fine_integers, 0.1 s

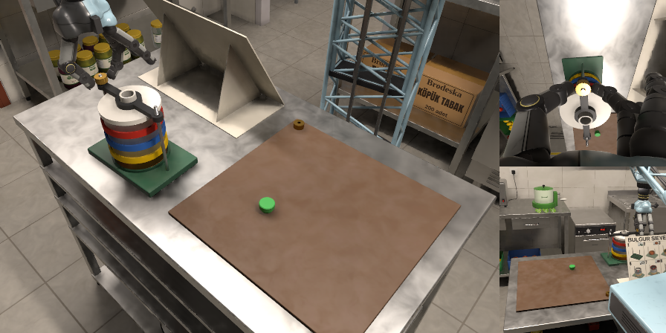R 814 -341 201, 0 1 -100, -97 23 1, 31, tips 0 -28 175, 30 112 167, 0 26 178, -30 114 166. Base. Camera 1326 393 718, -60 -40 -69, -55 84 -1
81411,-34085,20142,19430,-24686,-101,3098,0,-2804,17515,3034,11234,16658,0,2624,17761,-3034,11398,16560,0,0,0

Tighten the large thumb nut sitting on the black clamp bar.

81478,-34173,20123,23229,-21133,-101,3223,0,-2929,17599,3034,12334,15758,0,2638,17755,-3034,12398,15760,2,0,-3
